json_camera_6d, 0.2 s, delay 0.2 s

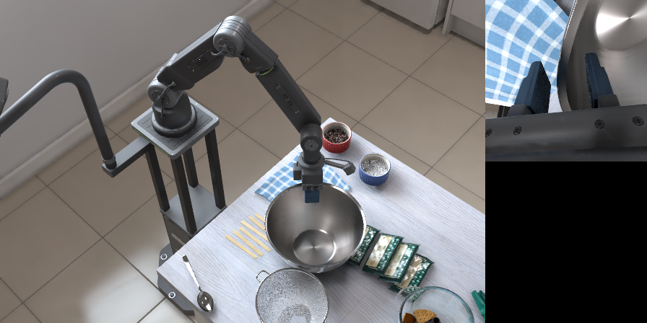R 186 82 1784, 6 77 64, -1 64 -77, 42. Camera 1555, -6 -62 -79
{"arm": {"position": [0.186, 0.082, 1.784], "rotation": [0.998, -0.041, -0.050, -0.012, 0.642, -0.767], "gripper": 0.042}}

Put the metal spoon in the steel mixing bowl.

{"arm": {"position": [0.182, 0.052, 1.759], "rotation": [0.998, -0.041, -0.051, -0.013, 0.642, -0.767], "gripper": 0.036}}
